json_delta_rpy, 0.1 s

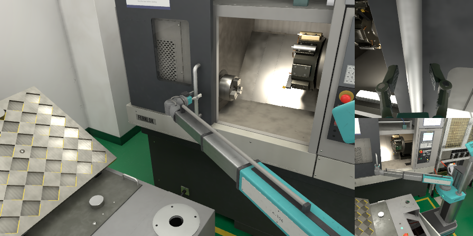R 831 -668 261, -21 -98 0, 98 -21 0, 43. Camera 58 664 1002, 49 -72 -50, -84 -53 -6

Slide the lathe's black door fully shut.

{"arm": {"position": {"x": -2.7, "y": -0.2, "z": 0.4}, "grip": 0.10}}
